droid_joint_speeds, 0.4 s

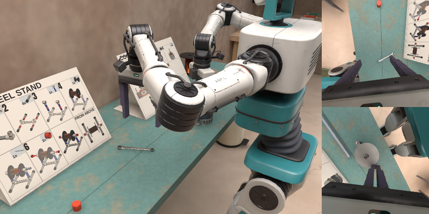R joints 102 4 -99 110 -82 79 -129, 301 48 96, 0 0 -100, -81 59 0, 9. L joints 95 86 -78 124 100 -104 -43, 330 381 178, 0 0 -100, 99 13 0, 108. Torso joints 377. Base. Camera -172 991 618, 51 -73 -45, -82 -58 0

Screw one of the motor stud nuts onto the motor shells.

[0.12, -0.01, -0.09, 0.01, 0.09, -0.12, 2.04, 0.93, 0.00, 0.00, 0.00, 0.00, 0.00, -0.01, 0.00, 0.15, -0.002, 0.000, 0.000, 0.000]
